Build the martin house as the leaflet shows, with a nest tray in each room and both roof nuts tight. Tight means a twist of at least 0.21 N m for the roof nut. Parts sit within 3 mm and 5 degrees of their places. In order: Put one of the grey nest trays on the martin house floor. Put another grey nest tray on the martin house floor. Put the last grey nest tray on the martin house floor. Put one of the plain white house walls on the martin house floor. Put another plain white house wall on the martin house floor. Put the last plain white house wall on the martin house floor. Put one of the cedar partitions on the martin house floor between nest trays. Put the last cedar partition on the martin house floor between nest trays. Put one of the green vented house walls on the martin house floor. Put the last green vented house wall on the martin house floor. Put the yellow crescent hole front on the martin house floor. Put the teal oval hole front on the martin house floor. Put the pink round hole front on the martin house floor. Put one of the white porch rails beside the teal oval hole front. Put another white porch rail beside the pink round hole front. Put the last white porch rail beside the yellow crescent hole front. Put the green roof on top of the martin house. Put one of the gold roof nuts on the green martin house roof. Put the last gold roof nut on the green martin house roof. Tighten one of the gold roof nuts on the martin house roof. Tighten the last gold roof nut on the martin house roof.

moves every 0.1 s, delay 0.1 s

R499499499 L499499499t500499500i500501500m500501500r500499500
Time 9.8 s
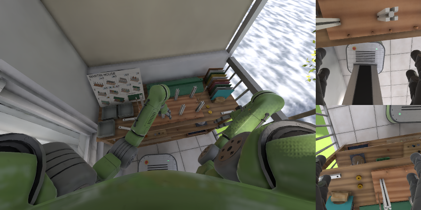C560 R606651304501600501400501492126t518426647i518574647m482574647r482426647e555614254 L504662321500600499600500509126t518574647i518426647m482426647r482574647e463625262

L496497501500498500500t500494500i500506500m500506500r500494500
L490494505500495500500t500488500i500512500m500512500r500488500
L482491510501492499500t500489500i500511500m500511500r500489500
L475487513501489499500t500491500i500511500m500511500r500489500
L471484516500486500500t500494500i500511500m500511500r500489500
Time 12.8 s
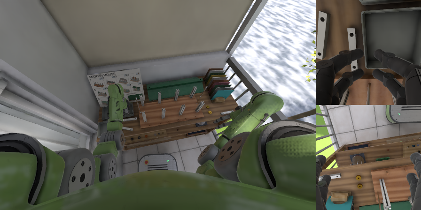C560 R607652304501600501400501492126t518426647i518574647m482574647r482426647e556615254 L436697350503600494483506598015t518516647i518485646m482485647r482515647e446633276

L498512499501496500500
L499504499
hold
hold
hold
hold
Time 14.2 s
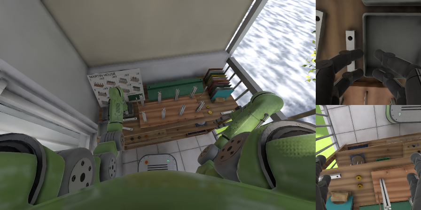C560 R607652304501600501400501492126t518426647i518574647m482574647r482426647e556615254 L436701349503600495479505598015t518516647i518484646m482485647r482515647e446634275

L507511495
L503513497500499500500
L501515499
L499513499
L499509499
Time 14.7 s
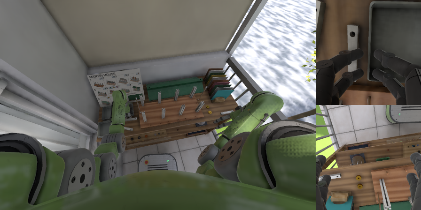C560 R607652304501600501400501492126t518426647i518574647m482574647r482426647e556615254 L439708348502600495476506597015t518516647i518484646m482485647r482515647e447636274

L499505499
hold
hold
Lt500497500i500502500m500503500r500497500
Lt500495500i500505500m500505500r500495500
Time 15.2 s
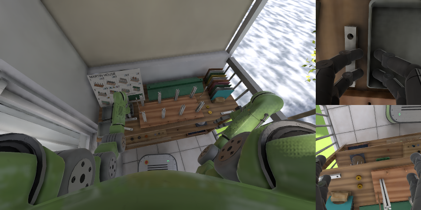C560 R607652304501600501400501492126t518426647i518574647m482574647r482426647e556615254 L439711348502600495476506597015t518516647i518484646m482485647r482515647e447636274

Lt500495500m500505500r500495500
Lt500495500i500505500m500505500r500495500
Lt500495500i500505500m500505500r500495500
Lt500495500i500505500m500505500r500495500
Lt500499500i500505500m500501500r500495500
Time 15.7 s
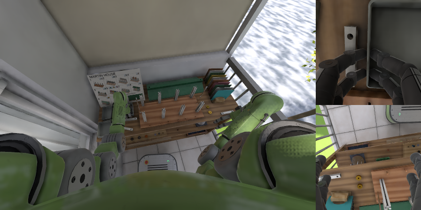C560 R607652304501600501400501492126t518426647i518574647m482574647r482426647e556615254 L439711348502600495476506597001t518508647i518491647m482491647r482508647e447636274

Lt500495497i500507496m500508496r500492496
L500499499t500485492i500520489m500521488r500480488
L500495500t500477486i500530480m500532479r500469479
L500489500t500476486i500532479m500534478r500468478
L501486500
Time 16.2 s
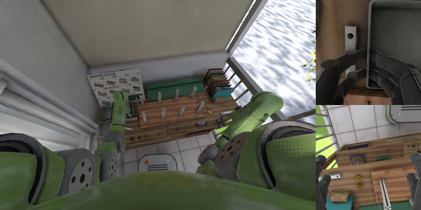C560 R607652304501600501400501492126t518426647i518574647m482574647r482426647e556615254 L439709348502600495476506597000t518506646i518493646m482493646r482506646e447636274

L501486501
L500491501t500478487m500532479
hold
L500499499
hold
L500498499
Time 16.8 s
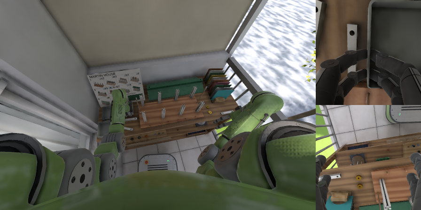C560 R607652304501600501400501492126t518426647i518574647m482574647r482426647e556615254 L439705348502600495476506597000t518506646i518493646m482493646r482506646e447635274

L499491499
L499481500500501500500
L499470501500503500500
L500461502500506500500
L502453504500510500500
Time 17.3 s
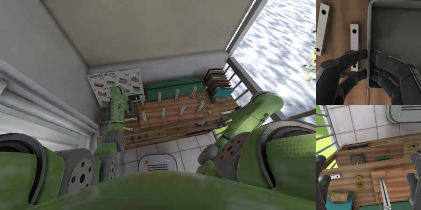C560 R607652304501600501400501492126t518426647i518574647m482574647r482426647e556615254 L439695349502600495480506598000t518506646i518493646m482494646r482506646e447634274

L504447506500512500500
L504445508500514500500
L505446509500516500500
L507447509500517499500
L509448508500517499500
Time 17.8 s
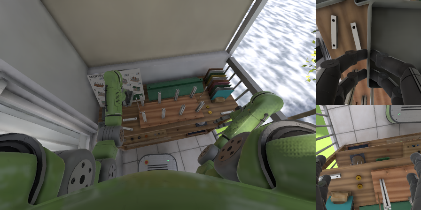C560 R607652304501600501400501492126t518426647i518574647m482574647r482426647e556615254 L442664353501600496508504600000t518506646i518493646m482494646r482506646e447620281

L511450508500517500500
L513454507500518500500
L515462506500518500500
L518472504500516500500
L522481503501515500500
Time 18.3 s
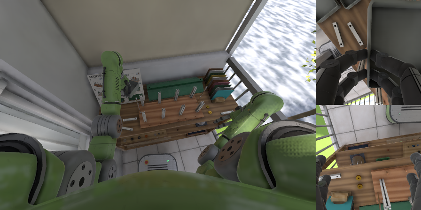C560 R607652304501600501400501492126t518426647i518574647m482574647r482426647e556615254 L449644357500600496537504593000t518506646i518493646m482494646r482506646e449605285

L526489502501515500500
L532497501500516500500
L538502500500517500500
L543508500500517499500
L546513499501517499500
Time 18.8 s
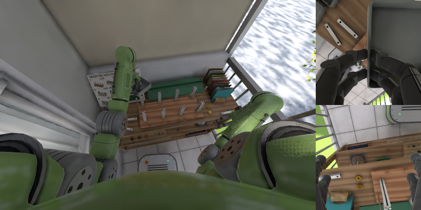C560 R607652304501600501400501492126t518426647i518574647m482574647r482426647e556615254 L469642357498600496566504575000t518506646i518493646m482494646r482506646e458601287

L547516498501518500500
L546518496501518500500
L545519495501518500500
L545519495500518500500
L546520496500518499500
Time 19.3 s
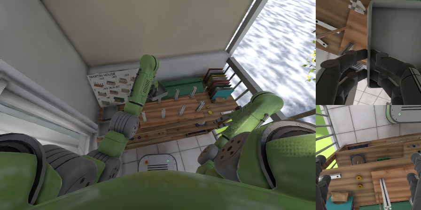C560 R606652304501600501400501492126t518426647i518574647m482574647r482426647e555615254 L494652356496600496587506548000t518506646i518493646m482494646r482506646e468607288

L545522497501517499500
L538523498501515500500
L530522499501512500500
L520518500501508499500
L511513499501505499500
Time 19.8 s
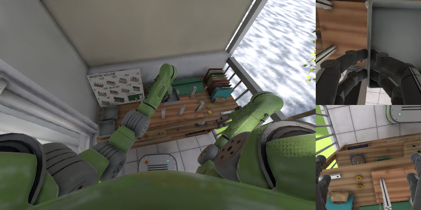C560 R606652304501600501400501492126t518426647i518574647m482574647r482426647e555615254 L513664355494600497597507525000t518506646i518493646m482494646r482506646e478610290

L504506499
Le500480500
hold
hold
hold
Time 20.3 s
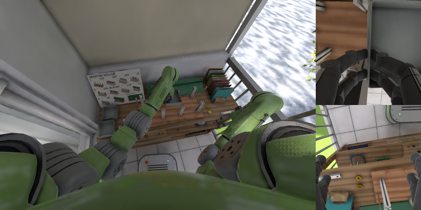C560 R606652304501600501400501492126t518426647i518574647m482574647r482426647e555615254 L515666355494600498597506523000t518506646i518493646m482494646r482506646e478611290

hold
hold
L498499499
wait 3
L499504498
L499510498
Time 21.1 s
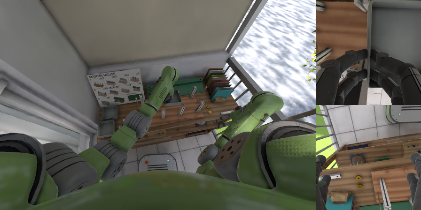C560 R606652304501600501400501492126t518426647i518574647m482574647r482426647e555615254 L515666355494600498597506523000t518506646i518493646m482494646r482506646e478611290

L498517498
L498522498500500499500
L497532498
L498540499
L499547500
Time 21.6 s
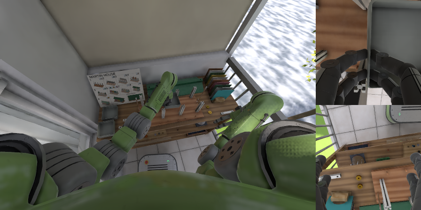C560 R606652304501600501400501492126t518426647i518574647m482574647r482426647e555615254 L514680354494600497597506523000t518506646i518493646m482494646r482506646e478617289

L499549500
L499543499
L499535499
L500523499
L501514499
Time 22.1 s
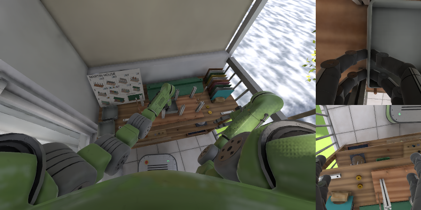C560 R606652304501600501400501492126t518426647i518574647m482574647r482426647e555615254 L514701355494600497597506523000t518506646i518493646m482494646r482506646e479620291

L501510498
L500509497
L499505499
hold
hold
